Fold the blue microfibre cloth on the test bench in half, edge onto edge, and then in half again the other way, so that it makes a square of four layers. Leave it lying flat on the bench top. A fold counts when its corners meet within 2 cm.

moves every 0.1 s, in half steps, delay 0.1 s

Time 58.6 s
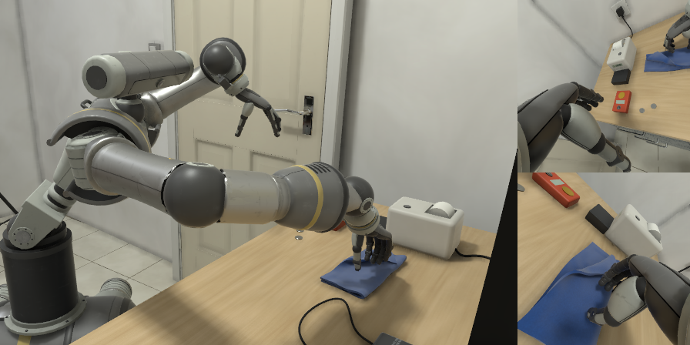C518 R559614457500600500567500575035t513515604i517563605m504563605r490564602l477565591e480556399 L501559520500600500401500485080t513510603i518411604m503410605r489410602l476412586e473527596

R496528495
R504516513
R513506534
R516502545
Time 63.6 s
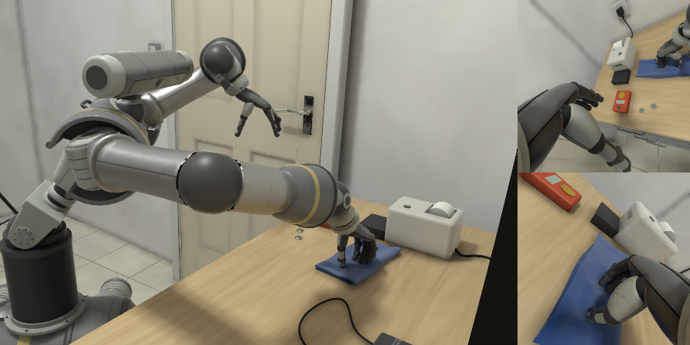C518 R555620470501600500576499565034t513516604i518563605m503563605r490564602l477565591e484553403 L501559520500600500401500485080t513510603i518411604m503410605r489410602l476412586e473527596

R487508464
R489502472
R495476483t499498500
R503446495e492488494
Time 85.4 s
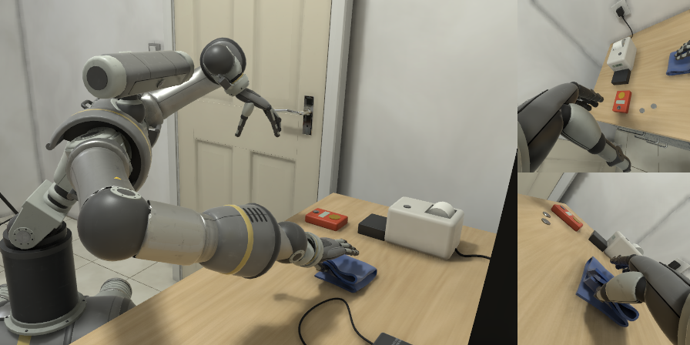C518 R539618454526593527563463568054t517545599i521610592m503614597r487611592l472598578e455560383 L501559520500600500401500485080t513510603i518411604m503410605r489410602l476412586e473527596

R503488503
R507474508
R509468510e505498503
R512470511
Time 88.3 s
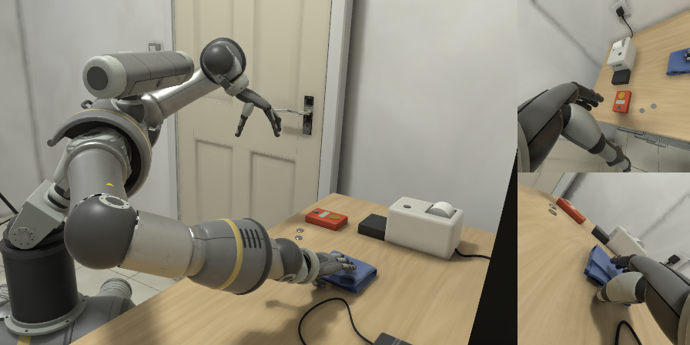C518 R537623449526593527563463568054t517546599i521610592m503614597r487611592l472598578e452563381 L501559520500600500401500485080t513510603i518411604m503410605r489410602l476412586e473527596

R509492510t501499501
R507488508
R507486508t499501500
R510486512t499501500
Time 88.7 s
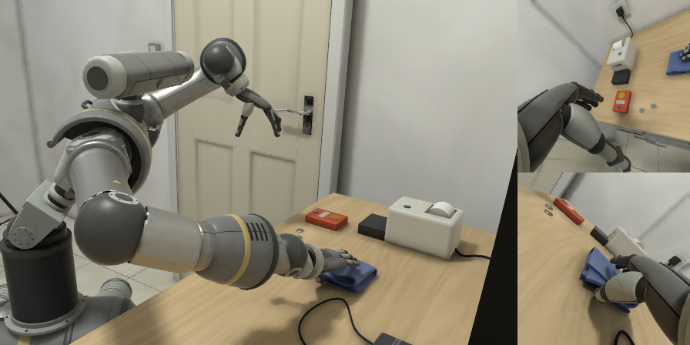C518 R539622451526593527563463568056t518543600i521610592m503614597r487611592l472598578e454562382 L501559520500600500401500485080t513510603i518411604m503410605r489410602l476412586e473527596

R512488513t499502499
R512488513t500502499
R507492508
R503496503
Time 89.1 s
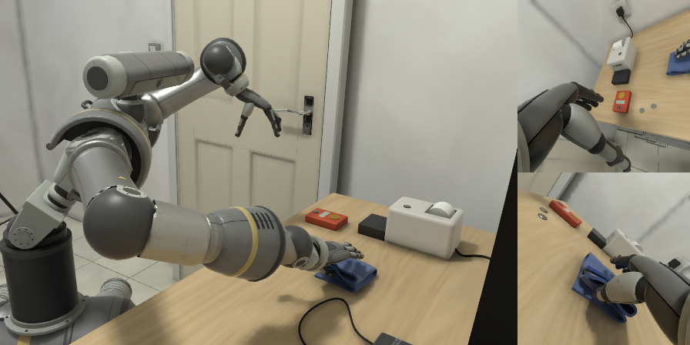C518 R542619453526593527563463568054t517545599i521610592m503614597r487611592l472598578e457560383 L501559520500600500401500485080t513510603i518411604m503410605r489410602l476412586e473527596

hold
hold
Rt502507495i499496503m500492504r500494503l501498502
Rt502507496i498488508m500482509r502483509l504491507
Rt502507496i498483510m500481508r501482509l503491507
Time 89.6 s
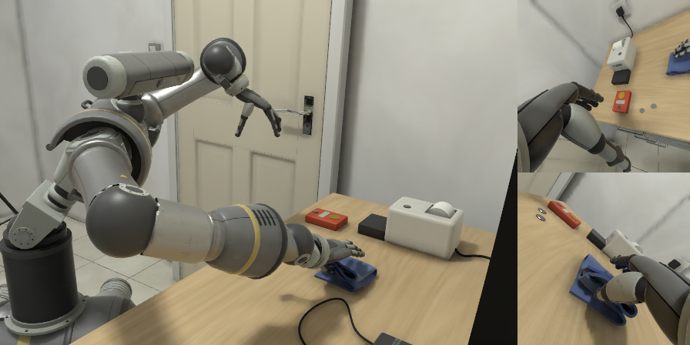C518 R542618454526593527563463568052t517547598i520609593m503613598r487610593l472597578e457560384 L501559520500600500401500485080t513510603i518411604m503410605r489410602l476412586e473527596

Rt501504498i499482509m500480507r500481507l500486509
Ri501481507m499480504r500481505l499485508
Rt500501499i502481505m499480502r500480503l500487506
Ri501480503m499480500r501480502
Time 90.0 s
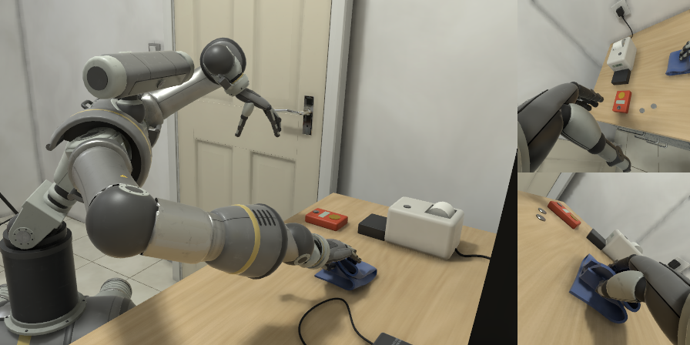C518 R542618454526593527563463568022t519554594i519589604m503588608r488586603l473583588e457560384 L501559520500600500401500485080t513510603i518411604m503410605r489410602l476412586e473527596

Rt499499500i500480501m500482499r501484500
Rt500499501i499480500m501484500r501488498l501497501
Ri498481498m501486499r501493498l502496501
Rt500502499i498481497m501486499r500496498
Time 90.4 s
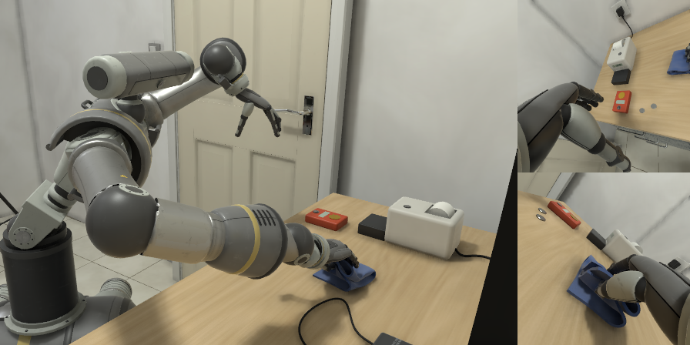C518 R542618454526593527563463568002t519552595i520567607m502566608r489565604l474574592e457560384 L501559520500600500401500485080t513510603i518411604m503410605r489410602l476412586e473527596

Ri498481496m501485497l501497500
Ri498481496l501498500
Ri498481496l500497500
Ri498481495m500491497l501496500
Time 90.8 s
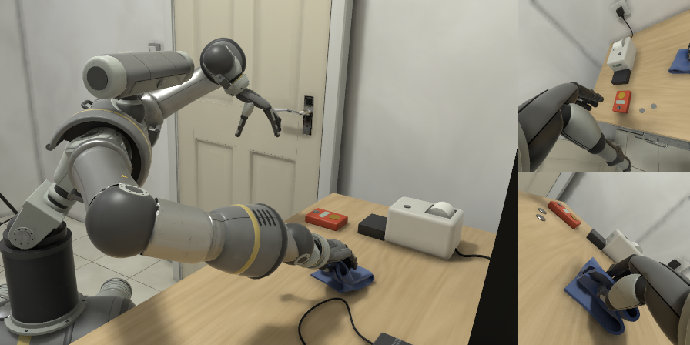C518 R542618454526593527563463568000t518548597i519561607m503557608r489560602l476569592e457560384 L501559520500600500401500485080t513510603i518411604m503410605r489410602l476412586e473527596

Rt501506497
Rl501496499 Lt516508496
Ri499481495 Lt520512494
Lt519510494
Lt516506494
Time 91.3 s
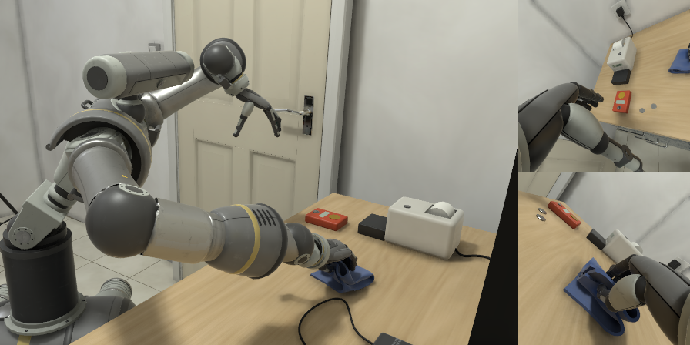C518 R542618454526593527563463568000t518548597i519561607m503556608r489560602l477564592e457560384 L501559520500600500401500485080t528518600i518411604m503410605r489410602l476412586e473527596

Lt518502494
Lt517500494
Lt516499494
Lt517499491
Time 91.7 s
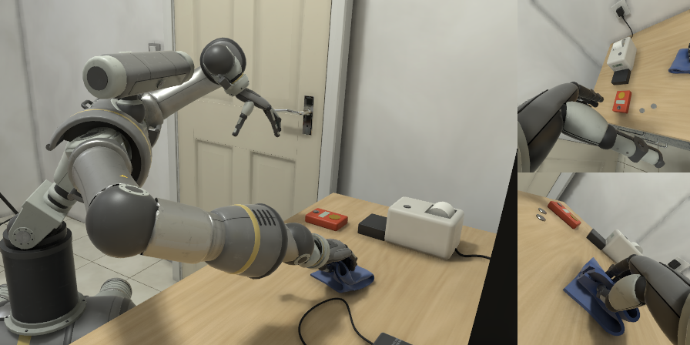C518 R542618454526593527563463568000t518548597i520561607m503556608r489560602l477564592e457560384 L501559520500600500401500485080t549521593i518411604m503410605r489410602l476412586e473527596

Lt516498492
Lt516497490
Lt514497490
Lt514498487
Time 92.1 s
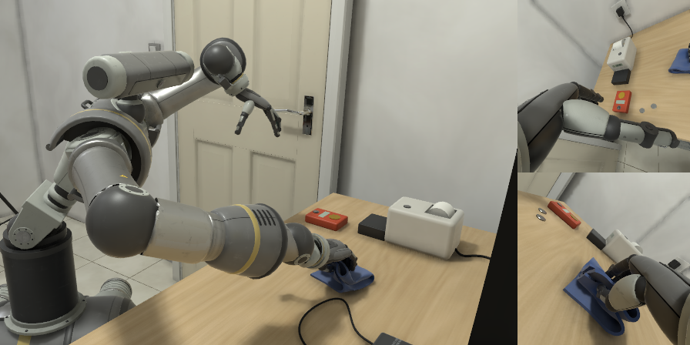C518 R542618454526593527563463568000t518548597i520561607m503556608r489560602l477564592e457560384 L501559520500600500401500485080t568516584i518411604m503410605r489410602l476412586e473527596

Lt513497488
R499500498500502500500 L505510494499506498500t512496489
R497496499499504503500 L513532481499518496500t510496489
R495494497497504505500 L520550469498530492500t511496484
